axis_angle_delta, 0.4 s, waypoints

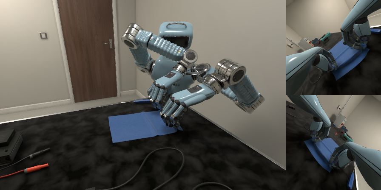R 533 42 32, 2 -1 -100, 84 -54 2, 0, tips 16 79 125, 24 92 126, 6 93 127, -11 90 123, -28 93 106. L 637 117 33, 1 -2 -100, -52 85 -2, 0, tips 17 -86 123, 24 -94 126, 6 -98 126, -11 -95 122, -28 -98 106. Camera 1134 183 334, -86 -33 -38, -36 93 1

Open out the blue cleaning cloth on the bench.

right position: 0.5 -0.8 -1.8; rotation: -0.57 -0.82 -0.01 2.4; gripper: 0.0; thumb: 0.2 1.0 -0.4; index: -0.1 -0.6 -0.2; middle: 0.0 -0.4 -0.1; ring: 0.0 0.1 0.0; little: 0.0 0.1 0.0
left position: 0.6 -0.8 -1.9; rotation: -0.89 -0.45 -0.01 2.5; gripper: 0.0; thumb: 0.1 -0.3 -0.2; index: -0.1 0.3 -0.1; middle: 0.0 0.2 -0.1; ring: 0.0 0.0 0.0; little: 0.0 0.0 0.0
